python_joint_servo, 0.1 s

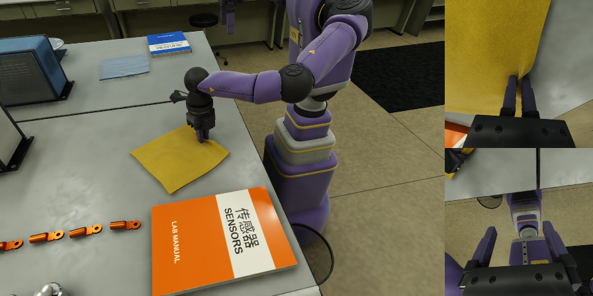R joints 108 9 -67 89 -78 114 -94, 327 23 261, 0 0 -100, 0 -100 0, 68. L joints 74 39 -75 75 73 -86 -25, 439 188 15, 0 0 -100, -87 -50 0, 8. Torso joints 305. Camera 487 756 495, -13 -72 -68, -98 20 -3
right.servo_j([1.893, 0.152, -1.171, 1.557, -1.354, 1.996, -1.649])
right.gripper.move(0.068)
left.servo_j([1.299, 0.674, -1.300, 1.314, 1.273, -1.509, -0.440])
left.gripper.move(0.008)
torso.move(0.305)

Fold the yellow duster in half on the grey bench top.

right.servo_j([1.895, 0.151, -1.170, 1.558, -1.353, 1.997, -1.647])
left.servo_j([1.293, 0.674, -1.302, 1.309, 1.277, -1.506, -0.444])
left.gripper.move(0.000)
